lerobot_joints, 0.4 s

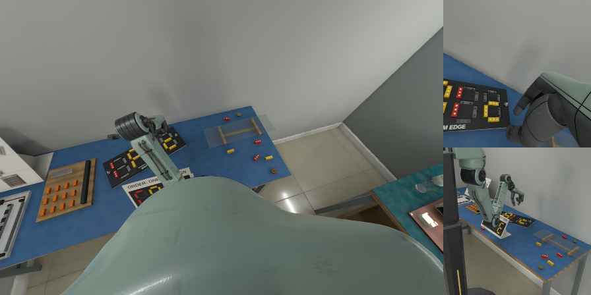R joints -25 21 128 -22 -115 19, 559 161 224, 0 0 -100, 99 -17 0, 11, tips 20 34 149, 21 78 150, 8 52 90, -13 48 79. Torso joints 635. Base. Camera 95 -17 799, 50 -14 -86, -26 -96 0
{"j1.pos": -24.8, "j2.pos": 20.7, "j3.pos": 127.9, "j4.pos": -22.3, "j5.pos": -115.0, "j6.pos": 18.8, "grip.pos": 10, "thumb_x.pos": 19.8, "thumb_y.pos": 34.4, "thumb_z.pos": 148.5, "index_x.pos": 20.5, "index_y.pos": 77.5, "index_z.pos": 149.9, "middle_x.pos": 8.3, "middle_y.pos": 52.0, "middle_z.pos": 89.9, "ring_x.pos": -13.0, "ring_y.pos": 48.3, "ring_z.pos": 79.3, "t1.pos": 634.5, "forward.pos": 0.0, "left.pos": 0.0, "turn_left.pos": 0.0}

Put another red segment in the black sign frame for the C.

{"j1.pos": -24.7, "j2.pos": 20.7, "j3.pos": 128.0, "j4.pos": -22.2, "j5.pos": -115.0, "j6.pos": 18.9, "grip.pos": 10, "thumb_x.pos": 19.7, "thumb_y.pos": 34.1, "thumb_z.pos": 148.6, "index_x.pos": 20.4, "index_y.pos": 77.4, "index_z.pos": 149.9, "middle_x.pos": 8.3, "middle_y.pos": 52.5, "middle_z.pos": 89.5, "ring_x.pos": -13.0, "ring_y.pos": 48.6, "ring_z.pos": 79.0, "t1.pos": 634.6, "forward.pos": 2.5, "left.pos": 0.1, "turn_left.pos": 4.5}
